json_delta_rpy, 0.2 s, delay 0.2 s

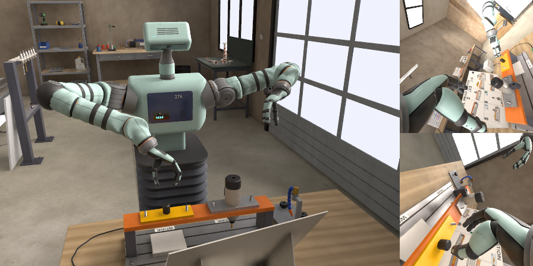R 465 -74 1052, 42 -7 -90, 17 99 0, 42, tips 13 12 104, 18 67 106, 3 66 105. L 413 301 1210, 36 -12 -93, -60 73 -32, 72, tips 13 3 105, 18 -82 105, 3 -82 105. Base. Camera 1408 -175 1561, -92 21 -34, 22 97 -1

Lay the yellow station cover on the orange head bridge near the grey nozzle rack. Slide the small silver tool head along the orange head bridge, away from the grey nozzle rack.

{"right": {"position": {"x": 0.2, "y": 0.3, "z": -0.1}}, "left": {"position": {"x": 14.6, "y": -6.4, "z": -31.1}, "rotation": {"roll": 1.4, "pitch": 1.0, "yaw": -3.4}}}
